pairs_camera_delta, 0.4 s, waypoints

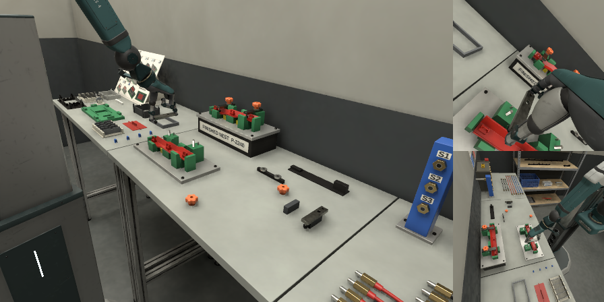R -223 -130 1036, -2 90 43, 77 -26 58, 57, tips 15 -2 126, 15 95 127, 6 45 63. Base. Camera 445, 3 -91 -42

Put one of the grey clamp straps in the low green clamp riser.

position x=-2 y=+20 z=+9 rotation rx=-0.3 ry=-0.3 rz=+0.0 grip=-14 thumb thumb_x=+0 thumb_y=+6 thumb_z=+1 index index_x=+0 index_y=-4 index_z=+1 middle middle_x=+0 middle_y=+0 middle_z=+0 | base forward=+0 left=+0 turn_left=+0.0
